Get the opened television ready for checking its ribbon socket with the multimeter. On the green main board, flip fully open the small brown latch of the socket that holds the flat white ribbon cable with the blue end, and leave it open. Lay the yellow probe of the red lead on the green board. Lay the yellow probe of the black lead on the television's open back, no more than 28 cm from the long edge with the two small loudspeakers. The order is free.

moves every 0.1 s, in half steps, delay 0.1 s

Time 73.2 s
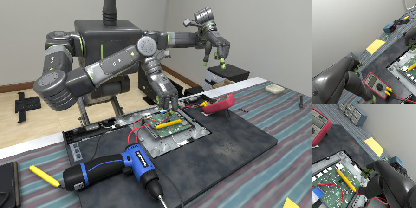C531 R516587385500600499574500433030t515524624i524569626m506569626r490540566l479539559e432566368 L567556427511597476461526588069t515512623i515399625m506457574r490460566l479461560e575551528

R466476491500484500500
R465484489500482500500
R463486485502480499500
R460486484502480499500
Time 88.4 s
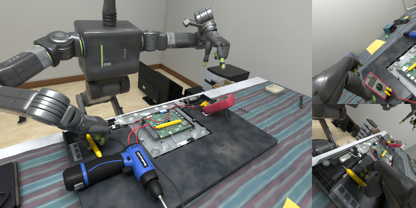C531 R459609357500600500567500574025t515527624i524566626m506566626r490540565l479539558e376571367 L567556427511597476461526588069t515512623i515399625m506457574r490460566l479461560e575551527

Rt500498500i500502500m500502500
R498490501t500496500i500505500m500505500
R496482500t500499500i500502500m500502500
R496478500t500494500i500506500m500506500
R496476500500502500500t500498500i500501500m500501500
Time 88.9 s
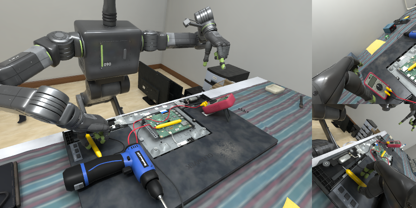C531 R458607356500600500567500574031t515524624i524570626m506570626r490541566l479539560e376570367 L567556427511597476461526588069t515512623i515399625m506457574r490460566l479461560e575551527

R496470500t500493500i500506500m500506500
R493466499500502500500t501499500i500501500m500501500
R493464499500504500500t501494500i500506500m500506500
R493464499500506500500t500499500i500501500m500501500
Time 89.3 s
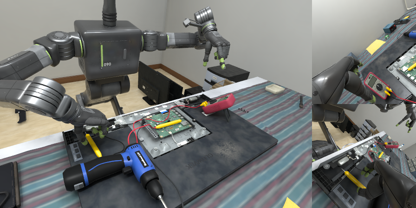C531 R457601356500600500568500573040t515519624i524574626m506574626r490541566l479539560e376568367 L567556427511597476461526588069t515512623i515399625m506457574r490460566l479461560e575551527

R492464497500506500500t500494500i500506500m500506500e493478499
R490464498500506500500t500499500i500501500m500501500e491478500
R487462497500508500500t500494500i500506500m500506500
R487462497502508499500t500499500i500501500m500501500
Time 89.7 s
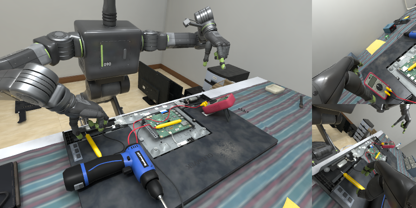C531 R456593356500600500571500570049t515515625i524579626m506579626r490541566l479539560e374564367 L567556427511597476461526588069t515512623i515399625m506457574r490460566l479461560e575551527

R487462496501508497500t500493500i500506500m500506500
R484464495501510497500t500498500i500502500m500501500
R480462497501510497500t500493500i500507500m500506500
R479460498503512496500t500498500i500502500m500503500
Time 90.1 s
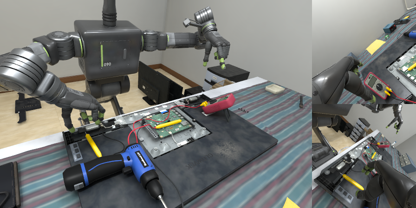C531 R453586354502600500576498565058t515510625i524584626m507583626r490541566l479539560e372562368 L567556427511597476461526588069t515512623i515399625m506457574r490460566l479461560e575551527

R479460498503512496500t500493499i500507499m500508499
R480464497503512496500t500497499i500503499m500503499
R479464498503514496500t500492500i500508500m500507500
R478464496502514495500t500498500i500502500m500501500
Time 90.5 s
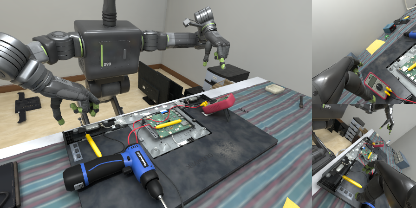C531 R449578354504600502581495558071t515504624i524590625m507590625r490541566l479539560e368560369 L566556427511597476461526588069t515512623i515399625m506457574r490460566l479461560e575551527

R476464497503514494500t500494500i500506500m500506500
R476468497503514494500t500497500i500502500m500503500
R478472496503516494500t500492500i500507500m500508500
R479472498503516494500t500498500i500501500m500502500
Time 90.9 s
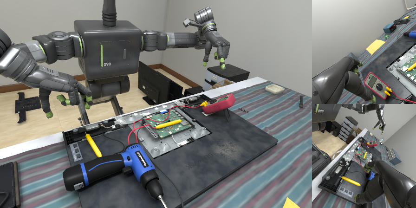C531 R444572353509600503587490549083t515498624i524596626m507596625r490541566l479539560e363558372 L566556427511597476461526588069t515512623i515399625m506457574r490460566l479461560e575551527

R479474498504514495500t500495500i500505500m500506500
R477474494503514496500i500503500m500503500
R477476494502512495500t501494499i500506499m500507500
R479480498502512495500t501498500i500502500m500503500
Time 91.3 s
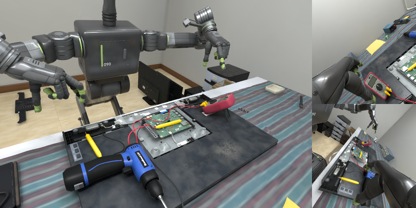C531 R440566352513599504591486539095t515492624i524602626m507602626r490541566l479539560e358557375 L566556427511597476461526588069t515512623i515399625m506457574r490460566l479461560e575551527

R481484498503510496500t500497499i500503499m500504500
R485486497503510496500
R492490497
hold
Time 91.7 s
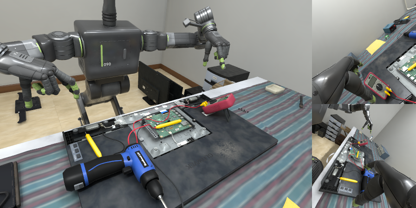C531 R437563351517598505593483532096t515488623i524604625m507606626r490541566l479539560e354556378 L566556427511597476461526588069t515512623i515399625m506457574r490460566l479461560e575551527

hold
hold
hold
hold
